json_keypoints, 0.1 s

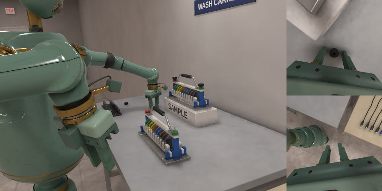R 329 -317 202, 14 27 -95, 88 -48 0, 26. L 379 633 13, -1 0 -100, -57 -82 1, 50. Base. Camera 466 -705 434, -11 96 -24, 99 9 -8
{"right": {"points": [311.6, -349.1, 316.7, 308.7, -306.2, 202.4, 348.8, -328.0, 202.3]}, "left": {"points": [380.5, 633.4, 133.1, 359.6, 604.6, 13.3, 399.3, 662.0, 12.9]}, "base": [0.0, 0.0, 0.000]}

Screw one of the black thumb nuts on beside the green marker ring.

{"right": {"points": [311.6, -349.2, 316.6, 308.7, -306.3, 202.3, 348.8, -328.1, 202.2]}, "left": {"points": [381.2, 633.7, 133.8, 368.4, 616.4, 13.9, 392.0, 650.6, 13.7]}}
